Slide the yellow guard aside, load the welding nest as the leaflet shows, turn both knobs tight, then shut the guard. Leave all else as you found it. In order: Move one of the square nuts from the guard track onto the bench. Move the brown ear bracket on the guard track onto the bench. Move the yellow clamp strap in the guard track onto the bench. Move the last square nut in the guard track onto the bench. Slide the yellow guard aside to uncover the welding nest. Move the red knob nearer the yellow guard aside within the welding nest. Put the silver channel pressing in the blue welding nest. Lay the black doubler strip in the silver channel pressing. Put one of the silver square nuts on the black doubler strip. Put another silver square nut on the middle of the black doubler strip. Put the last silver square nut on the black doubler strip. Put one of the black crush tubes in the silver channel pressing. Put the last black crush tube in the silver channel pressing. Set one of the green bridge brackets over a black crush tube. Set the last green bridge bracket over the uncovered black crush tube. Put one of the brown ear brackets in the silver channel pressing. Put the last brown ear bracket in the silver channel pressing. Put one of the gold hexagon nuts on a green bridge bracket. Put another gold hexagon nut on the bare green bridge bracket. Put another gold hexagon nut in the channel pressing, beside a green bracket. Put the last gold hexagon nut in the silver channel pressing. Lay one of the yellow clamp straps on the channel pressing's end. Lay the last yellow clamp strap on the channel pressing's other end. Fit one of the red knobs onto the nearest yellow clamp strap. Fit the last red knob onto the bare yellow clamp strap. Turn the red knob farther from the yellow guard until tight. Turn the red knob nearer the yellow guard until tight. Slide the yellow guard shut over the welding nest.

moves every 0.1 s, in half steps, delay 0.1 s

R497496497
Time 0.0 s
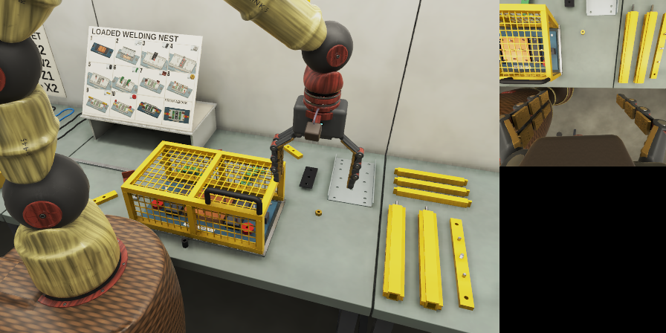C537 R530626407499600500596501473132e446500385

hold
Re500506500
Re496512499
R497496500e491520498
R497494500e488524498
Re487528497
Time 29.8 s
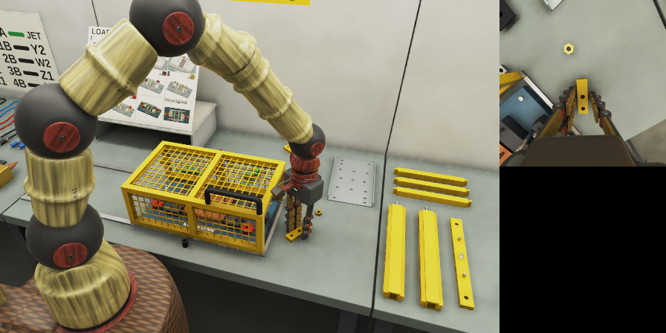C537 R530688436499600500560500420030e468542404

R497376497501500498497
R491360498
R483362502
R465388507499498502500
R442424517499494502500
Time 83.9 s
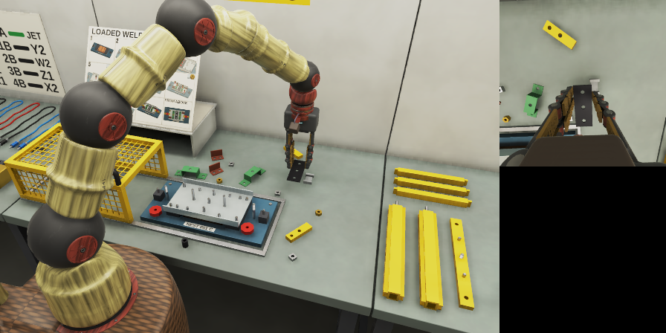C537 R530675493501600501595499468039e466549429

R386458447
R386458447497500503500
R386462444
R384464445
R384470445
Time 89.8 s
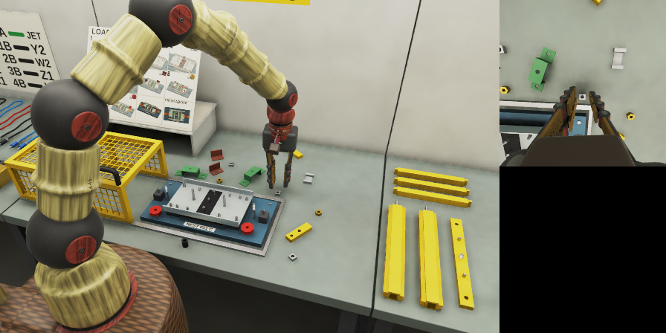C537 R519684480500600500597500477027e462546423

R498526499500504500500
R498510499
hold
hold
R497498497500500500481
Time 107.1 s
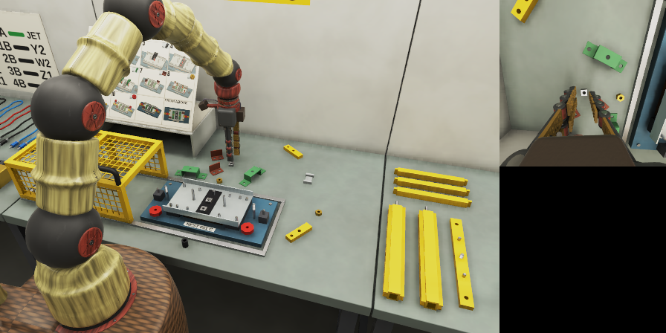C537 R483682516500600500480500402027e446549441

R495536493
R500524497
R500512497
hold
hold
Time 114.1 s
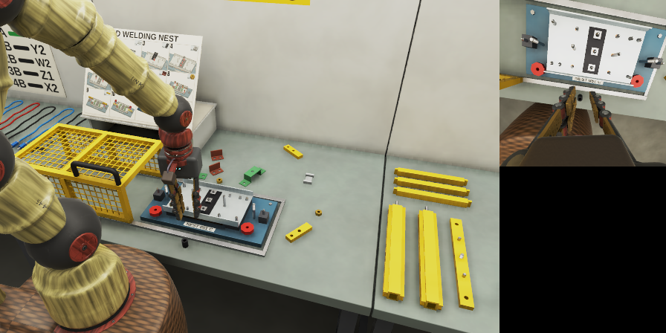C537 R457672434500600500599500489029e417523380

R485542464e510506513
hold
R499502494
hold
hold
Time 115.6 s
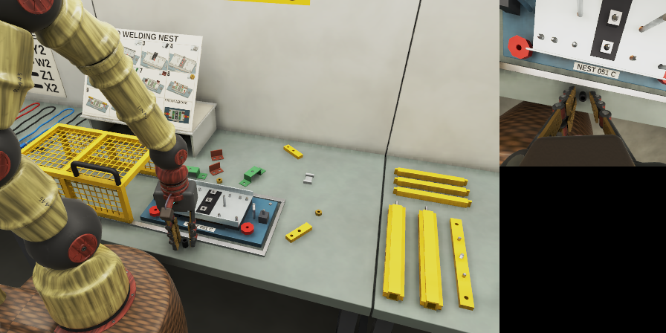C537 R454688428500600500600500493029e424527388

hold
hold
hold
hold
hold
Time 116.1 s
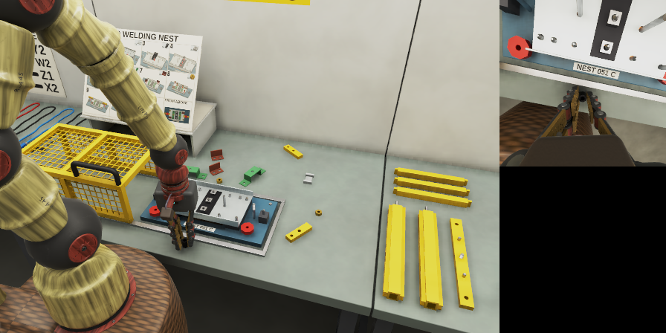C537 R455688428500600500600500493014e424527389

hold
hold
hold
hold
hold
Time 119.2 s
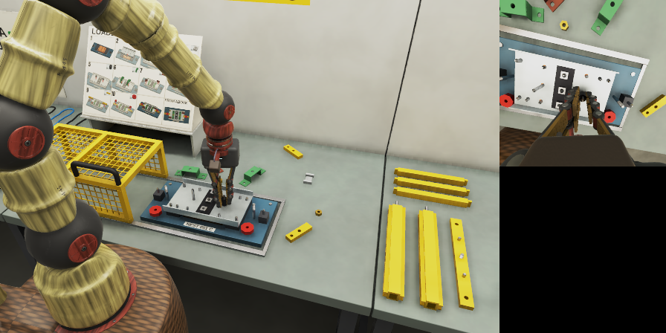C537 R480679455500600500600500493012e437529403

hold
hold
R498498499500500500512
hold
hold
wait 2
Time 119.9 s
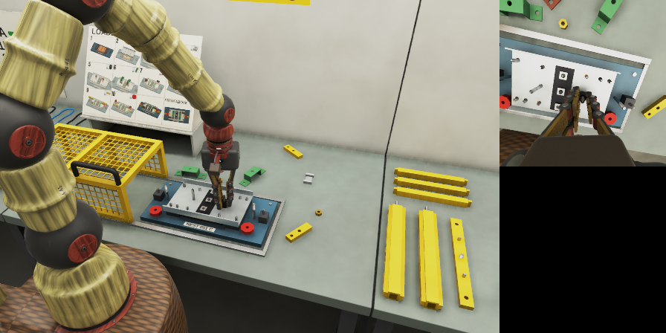C537 R480679454500600500600500493012e437529403

hold
hold
hold
R497480497
R497452497
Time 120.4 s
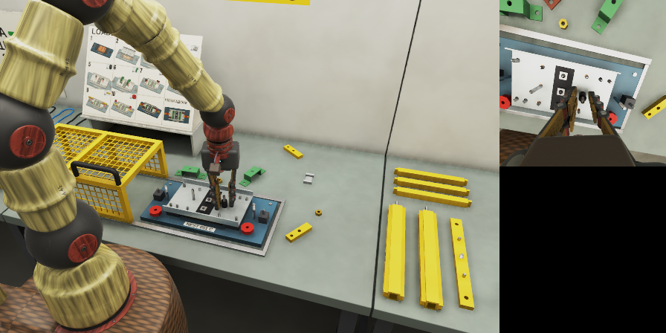C537 R480678454500600500600500493024e436529402

R486426498
R466418497
R435420500500500500505
R405428502
R385432503500500500500
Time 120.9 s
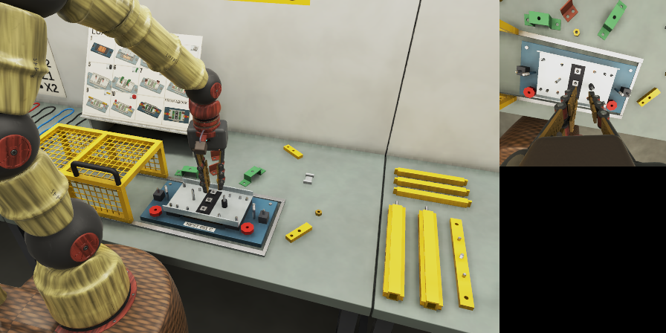C537 R471662454501600501600500493024e426524392

R379434501
R379434501502500501500
R379434501502498501500
R379436501
R377440501500500503500
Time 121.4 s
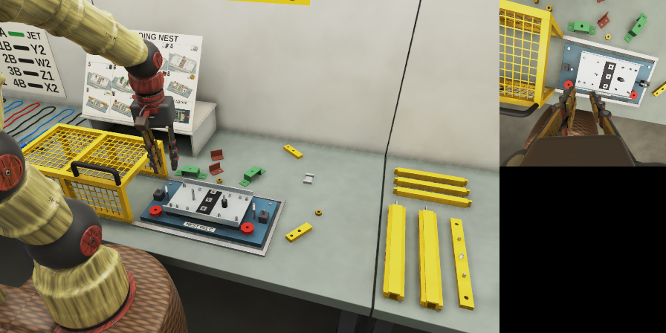C537 R441645455503600502600497493029e413520372

R374456502500500503500
R368474502
R365490502500500503500
R364496501502500504500
R364498501502500504500
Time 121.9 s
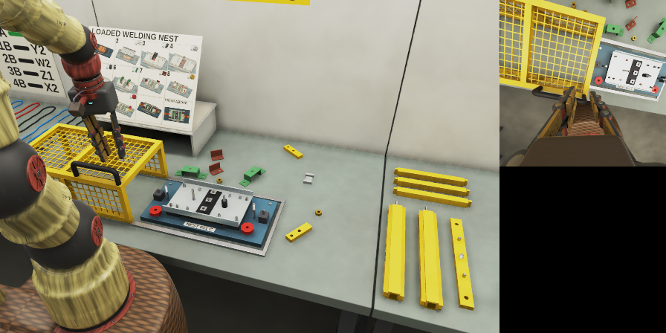C537 R409638456505600502600495493029e415520362

R364500498
R362500500500500503500
R365504500
R377516501
R399536499502498504500
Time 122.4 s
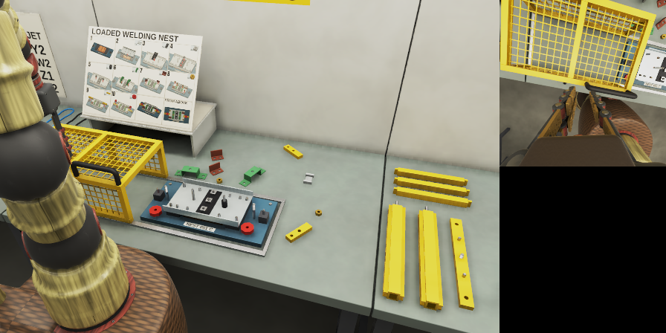C537 R372639457506600503600494493029e415520376

R426568498
R450600497
R471624497
R488632498500500503500
R497622497
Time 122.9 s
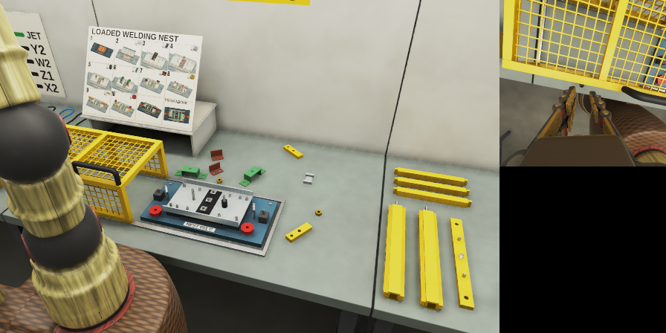C537 R360661457506600504600495494029e405523389

R500600497
R501564496
R503530497
hold
hold
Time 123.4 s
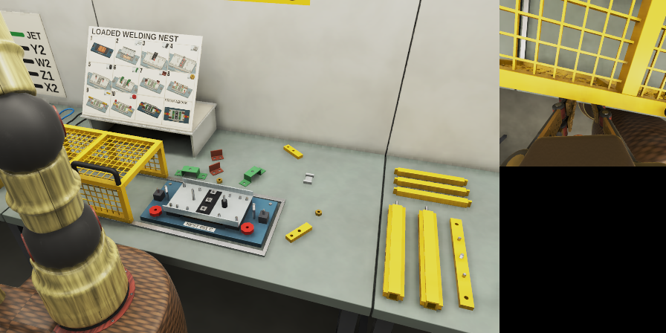C537 R360679457505600504600495494029e396529401

hold
hold
hold
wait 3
R507520495
R508540494
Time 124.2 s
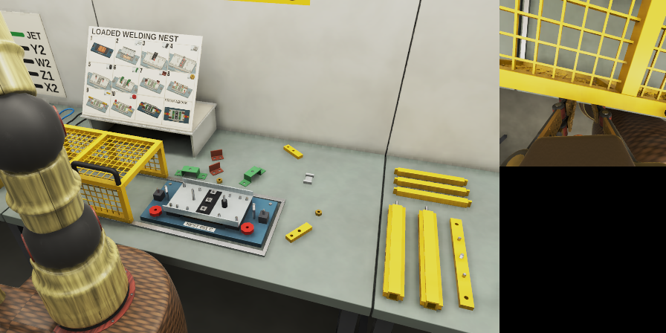C537 R360680457504600504600496494029e396529402

R508546494
R503534497
R503518497
hold
R501496498
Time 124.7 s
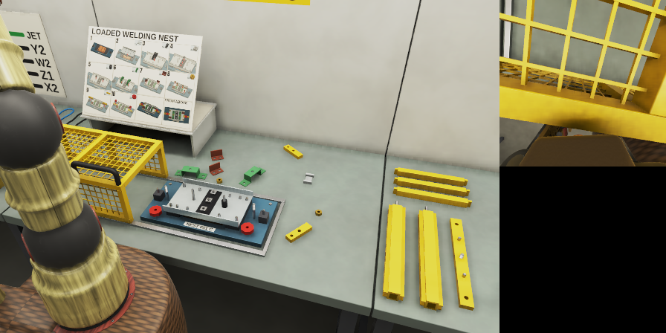C537 R361688457505600504600495494029e392532407

R501496498500500500477
hold
hold
hold
hold
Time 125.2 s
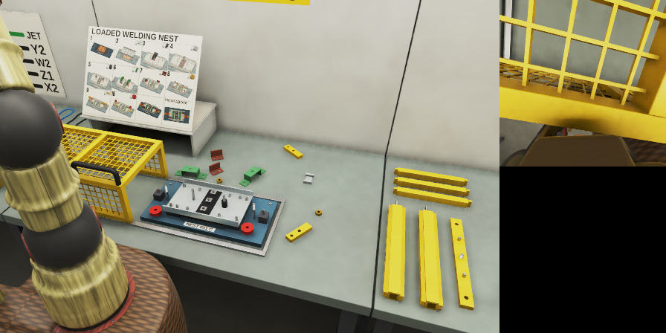C537 R361688457505600504600495494029e392532407

hold
hold
hold
hold
hold
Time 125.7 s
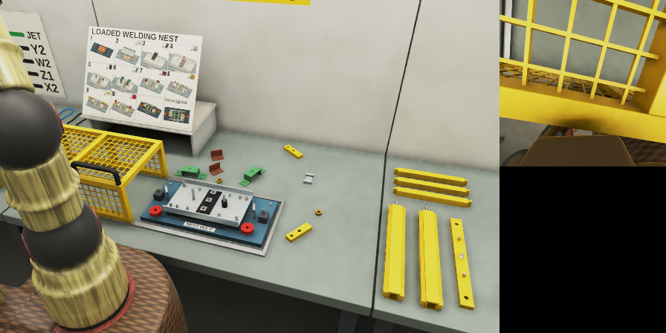C537 R361688457505600504600495494014e392532407

hold
hold
R501468498
R501434498
R500394497
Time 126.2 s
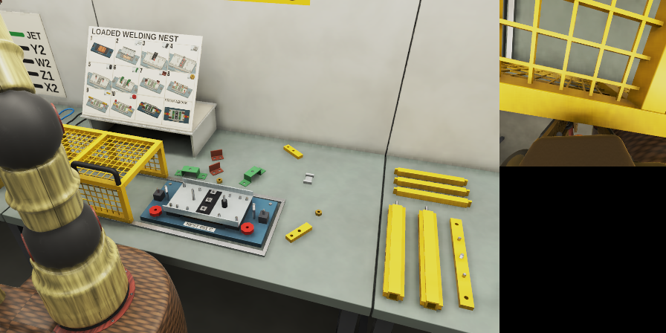C537 R361685457505600504600496494013e393532406

R502376494
R503364497
R508364499
R527370502
R553382502
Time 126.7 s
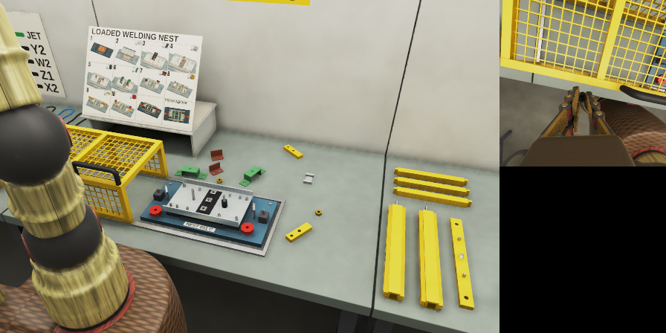C537 R362654457504600504600496494013e406522387

R580406501
R597434503
R615466505
R628486505
R637496505
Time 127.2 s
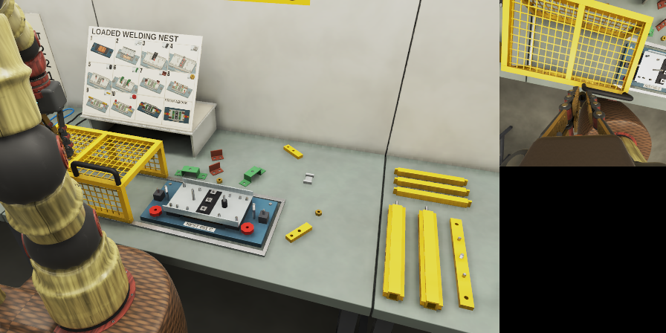C537 R388637458503600503600497494013e417520368

R640498504
R640504504
R637510505
R631530505
R624550504
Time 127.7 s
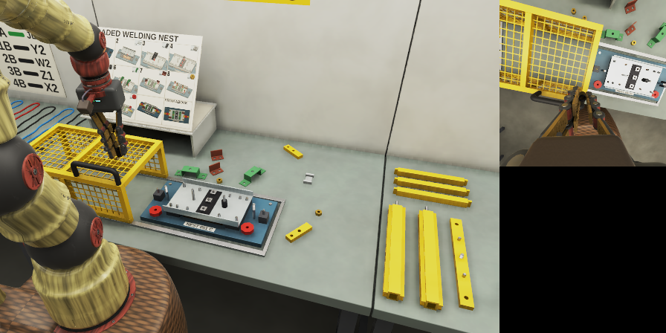C537 R418638460502600504600498494013e415520365

R618570502
R615576502
R612578503
R608576501
R591566500
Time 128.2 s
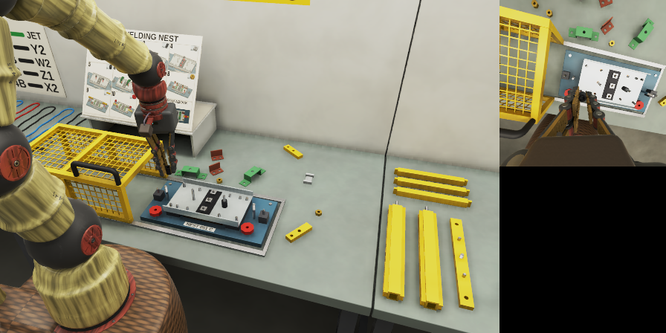C537 R449658462503600503600498494013e418522385

R569554498
R538530498
hold
R501498498
hold
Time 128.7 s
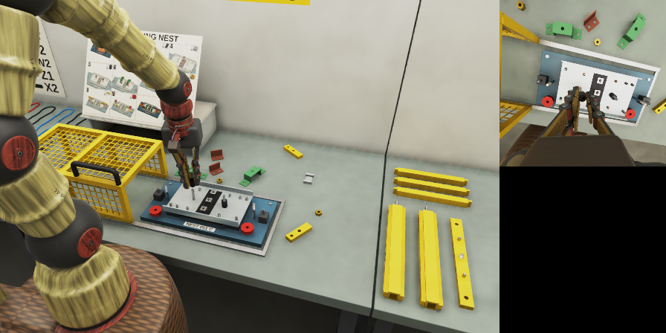C537 R458666462504600504600496494013e422524392

hold
hold
R500510497
R498520496
R498528496
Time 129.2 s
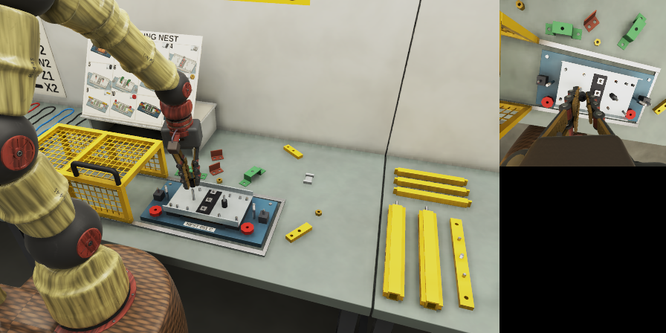C537 R458667462504600504600496494013e422524392

R498528499
R500530497
R501532498
R501532498
R501530498
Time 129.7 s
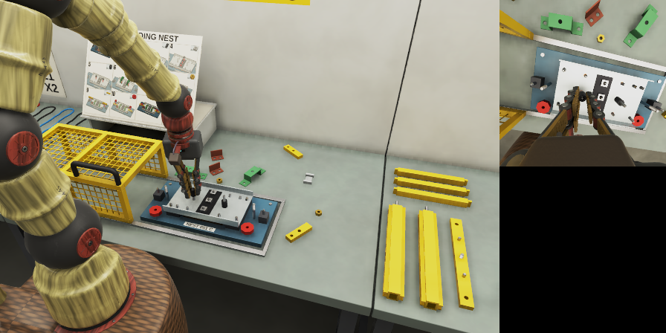C537 R458676462504600503600496494013e426527399

R501518498
hold
hold
R501498498500500500511
hold
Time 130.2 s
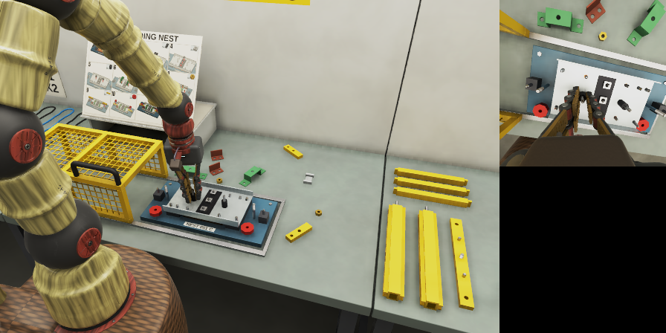C537 R458679462504600504600496494013e426528401

hold
hold
hold
hold
hold
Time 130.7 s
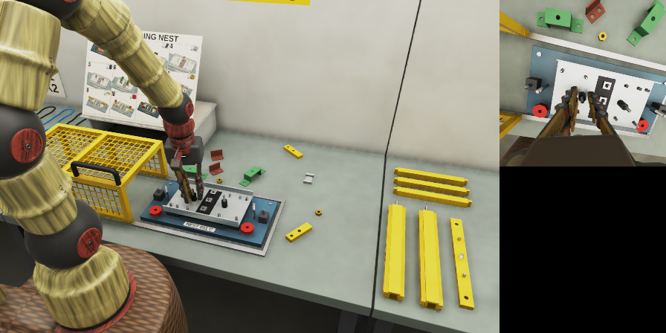C537 R458679462504600503600496494024e427528401

hold
R500494497
R500470497
R501442498
R507422504500504500500
R517424511500508500516
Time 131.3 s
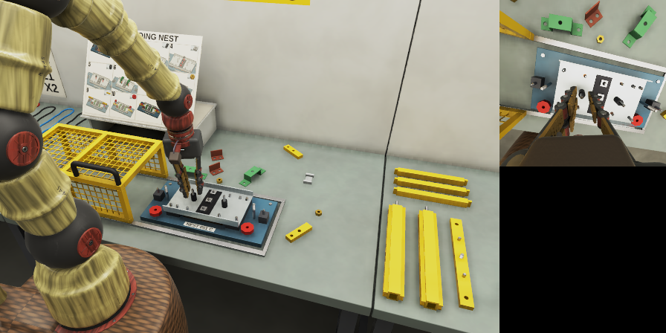C537 R458672462504600504600496494024e425526397

R542448535500518503500
R566478555499528504500
R588508573499536504500
R595526579497538503500
R595534579499540502500
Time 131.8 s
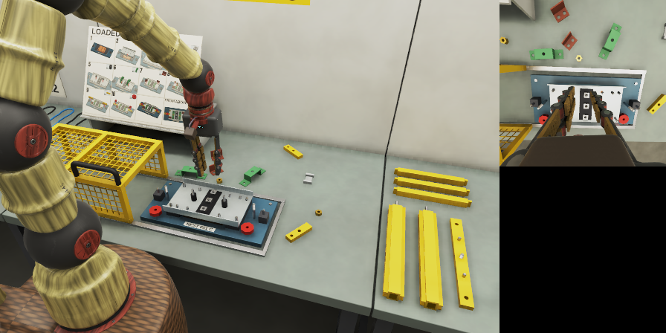C537 R474666476502600502595499469040e433528407

R594536578502540501500
R592536577502540501500
R590536573500538500500
R577534564500532500500
R557530547500524500500
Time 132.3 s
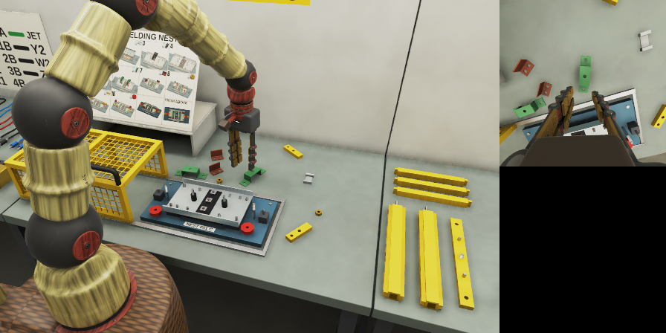C537 R497676496500600499580500440040e450541428

R529516524501514498500
hold
R497494500
hold
hold
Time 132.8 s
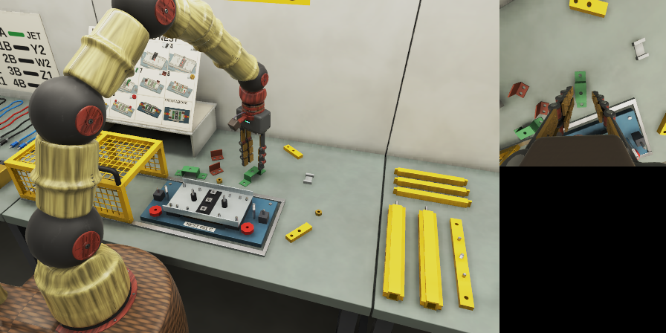C537 R501678499500600500576500435040e453544431

hold
hold
hold
R496494499
hold
hold
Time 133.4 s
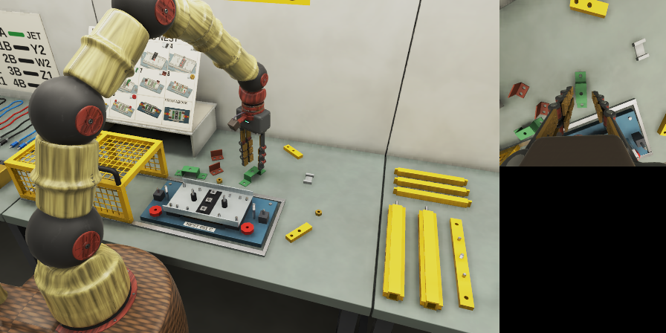C537 R501678499500600500576500436040e453544431

hold
R495518496
R493536496
R493544496
R496532499
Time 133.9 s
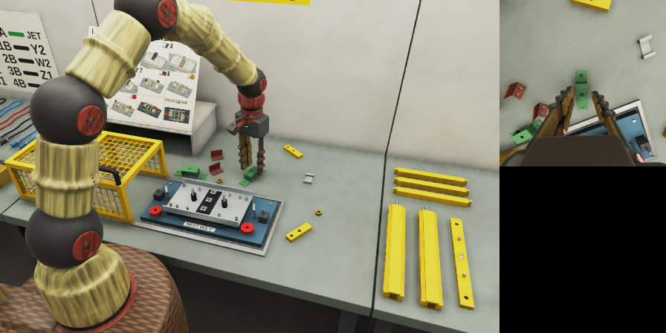C537 R500683499500600499576500436040e454546432

R498516499
hold
R498496499
R497496497502500501479
hold
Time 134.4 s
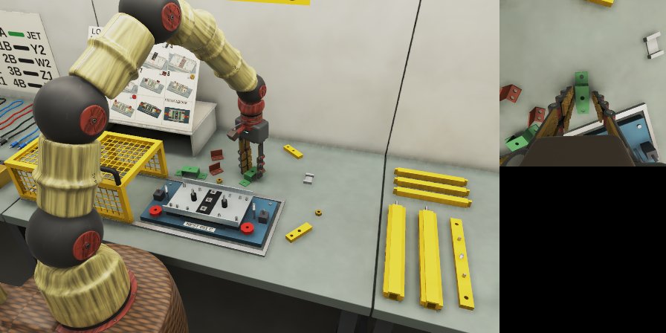C537 R500687499500600500576500436040e455548434

hold
hold
hold
hold
hold
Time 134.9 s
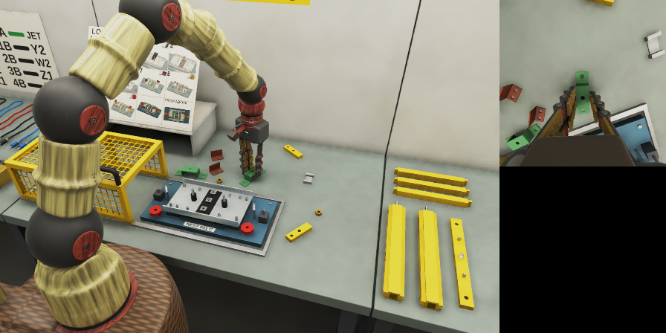C537 R500687499499600500576501436027e455548434

hold
hold
hold
R498498499500500500490
hold
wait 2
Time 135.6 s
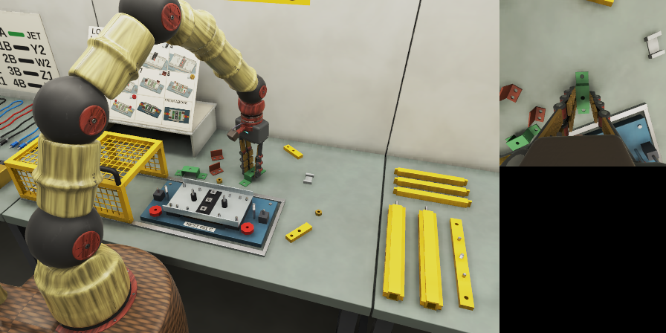C537 R500687499500600500576500436027e455548434

hold
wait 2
R498472493
R493444484500498500500
R482420462501492498500
R468420435500484500500
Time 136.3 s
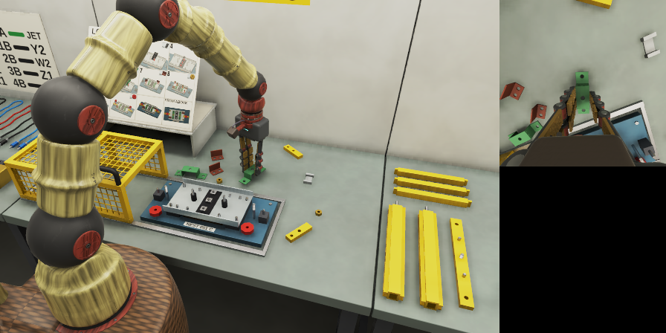C537 R500682498500600500577500436027e453545431

R459426411498478499500
R454438399497476500500
R450452391497474500500
R450464388499474502500
R452484392499474502500
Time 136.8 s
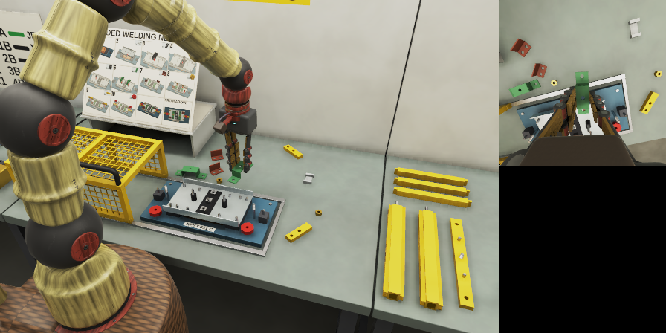C537 R490666477501600501587500451027e440531411

R457502402497476500500
R468522426496482502500
R480534452497488500500
R491526477
hold
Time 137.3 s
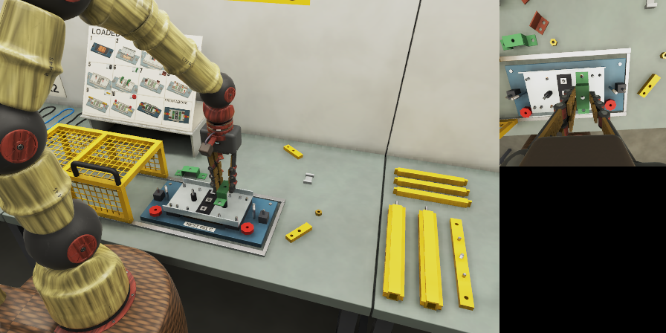C537 R480668456500600500594500467027e432526398

hold
hold
hold
R500498497
hold
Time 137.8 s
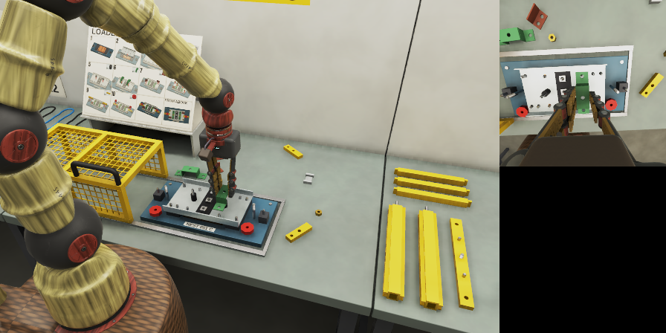C537 R480670455500600500595500467027e432526398

R500498497
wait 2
R496506499
R494516501500498500500
R496522499
R500520500
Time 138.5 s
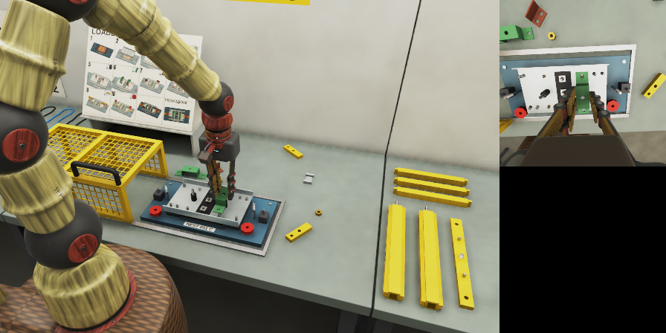C537 R480672455500600500595500468027e433527399

R500520500
R498522499
R498514499
R500504497
hold
